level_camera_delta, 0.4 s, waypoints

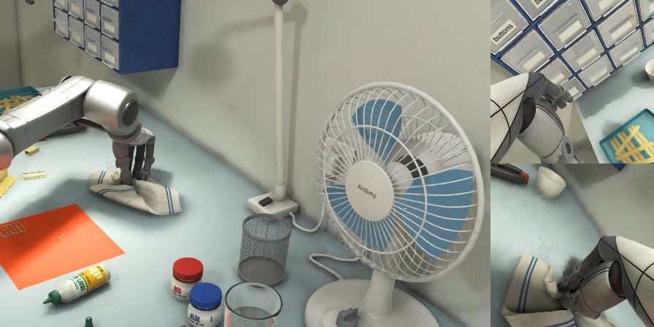R -185 598 1102, 0 100 3, 25 -3 97, 0, tips 16 38 135, 27 53 135, 9 55 136, -11 51 132. L -572 347 1516, 0 100 0, -79 0 -61, 104, tips 9 10 133, 25 -112 135, 7 -113 135, -11 -113 131. Camera 618, 4 44 90, 100 -9 0

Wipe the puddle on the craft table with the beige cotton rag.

R479500513500500500500t505540481i492478488m497486492r500500500 L500500500500500500500
